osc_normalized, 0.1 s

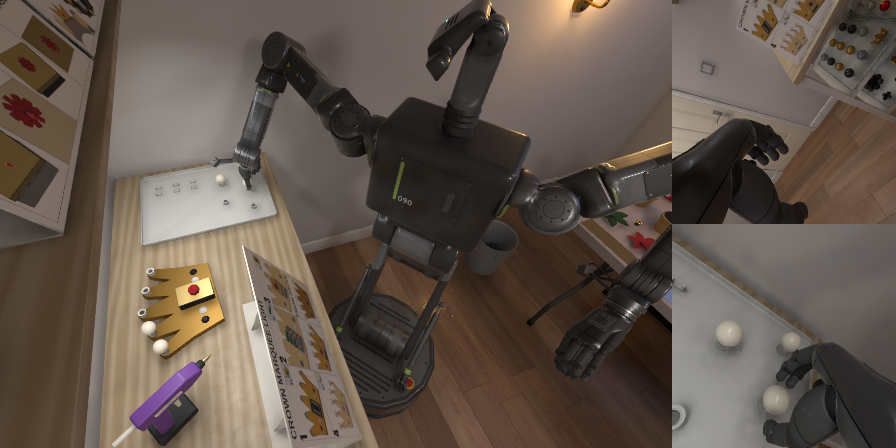R -15 -644 44, 0 0 -100, -68 -73 0, 46, tips 15 16 124, 24 77 125, 6 77 126, -10 40 66, -21 39 59. L 113 434 162, 36 27 -89, -77 63 -11, 60, tips 15 -9 124, 21 -84 125, 4 -84 125, -12 -85 122, -27 -84 111. Base. Camera 632 90 896, -58 -31 -75, -53 85 5

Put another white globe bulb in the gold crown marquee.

[0.004, 0.000, 0.000, 0.000, 0.000, 0.000, 0.04, 0.000, 0.000, 0.000, 0.000, 0.000, 0.000, 0.000, 0.000, 0.000, 0.000, 0.000, 0.000, 0.000, 0.000, 0.000, 0.000, 0.000, 0.000, 0.000, 0.000, 0.000, -0.25, 0.000, 0.000, 0.000, 0.000, 0.000, 0.000, 0.000, 0.000, 0.000, 0.000, 0.000, 0.000, 0.000, 0.000, 0.000, 0.000, 0.000, 0.000]
